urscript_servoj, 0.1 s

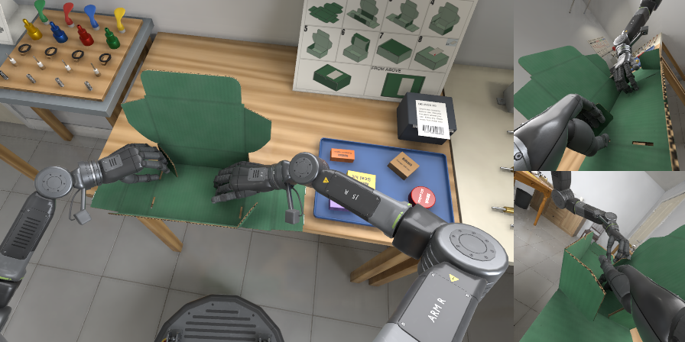R joints 66 47 -88 94 -53 37 109, 435 -74 802, 0 35 -93, 10 93 35, 0, tips 56 104 74, 21 89 126, 0 88 124, -13 91 122, -32 97 106. L joints 18 32 -18 101 86 -52 -52, 482 121 832, 27 -47 -84, -41 73 -54, 20, tips 15 -29 124, 22 -65 126, 4 -63 125, -13 -65 121, -28 -67 110. Torso joints 270. Base. Camera 134 -151 1528, 46 3 -89, 4 -100 -1
servoj([1.1549, 0.8205, -1.5380, 1.6386, -0.9184, 0.6409, 1.9061]) # right
rq_move(255) # right
set_thumb([0.056, 0.104, 0.074]) # right
set_index([0.021, 0.089, 0.126]) # right
set_middle([0.000, 0.088, 0.124]) # right
set_ring([-0.013, 0.091, 0.122]) # right
set_little([-0.032, 0.097, 0.106]) # right
servoj([0.3223, 0.5628, -0.3080, 1.7541, 1.4965, -0.8997, -0.9118]) # left
rq_move(202) # left
set_thumb([0.015, -0.029, 0.124]) # left
set_index([0.022, -0.065, 0.126]) # left
set_middle([0.004, -0.063, 0.125]) # left
set_ring([-0.013, -0.065, 0.121]) # left
set_little([-0.028, -0.067, 0.110]) # left
set_torso([0.270])
set_base([0.000, 0.000, 0.0000])

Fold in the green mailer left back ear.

servoj([1.1528, 0.8162, -1.5406, 1.6309, -0.9167, 0.6432, 1.9083]) # right
set_middle([0.006, 0.087, 0.126]) # right
set_little([-0.033, 0.099, 0.105]) # right
servoj([0.3207, 0.5577, -0.3121, 1.7606, 1.4764, -0.8877, -0.8932]) # left
set_index([0.021, -0.065, 0.126]) # left
set_middle([0.004, -0.065, 0.126]) # left
set_ring([-0.013, -0.065, 0.122]) # left
set_little([-0.028, -0.068, 0.110]) # left
set_base([0.000, 0.000, -0.0001])
